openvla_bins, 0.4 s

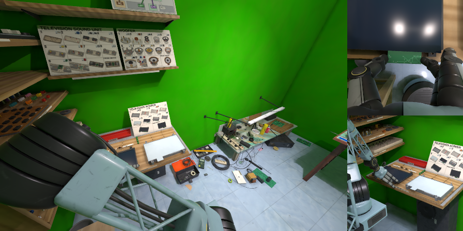R -355 426 823, -19 45 87, 92 -22 32, 83, tips 0 -56 176, 30 104 173, 0 51 178, -30 108 169. Base. Camera 838, 0 -84 -54

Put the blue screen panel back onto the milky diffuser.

128 117 122 124 130 126 114 128 128 128 128 128 128 128 128 128 128 122 131 128 128 128
